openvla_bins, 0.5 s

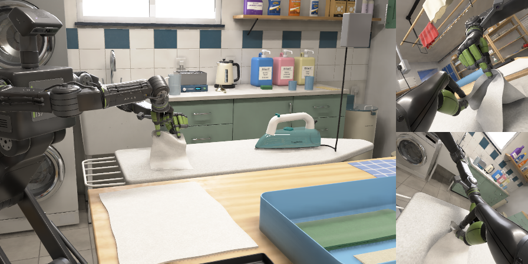R -148 -1 1493, 0 94 34, 2 -34 94, 0, tips 15 37 125, 17 50 125, 7 45 63, -10 43 56, -22 42 51. L -74 14 1545, 32 78 -53, -43 62 66, 0, tips 13 -34 125, 17 -47 124, 6 -45 63, -11 -43 56, -22 -42 51. Camera 462, 1 -97 -24

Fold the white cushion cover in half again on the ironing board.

128 128 128 128 128 126 0 128 128 128 128 128 128 128 128 128 128 128 128 128 128 128 129 128 127 131 131 130 0 128 128 128 128 128 128 128 128 128 128 128 128 128 128 128
